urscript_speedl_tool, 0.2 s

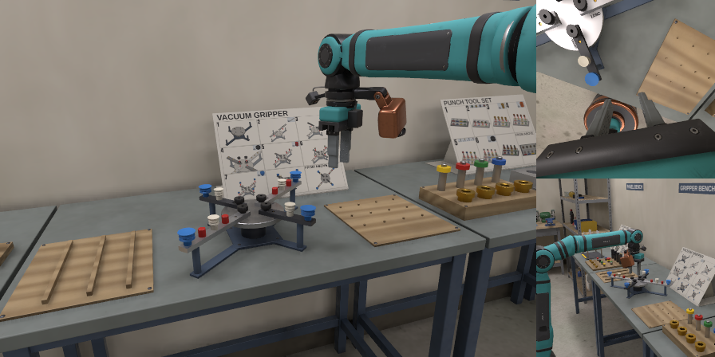R 155 213 795, 0 100 -1, 60 1 80, 46. Camera 412, -1 30 95, 100 2 0

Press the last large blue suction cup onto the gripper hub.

speedl(in_tool([0.000, 0.000, 0.000, 0.00, 0.00, 0.00]), a=5)
rq_move(149)
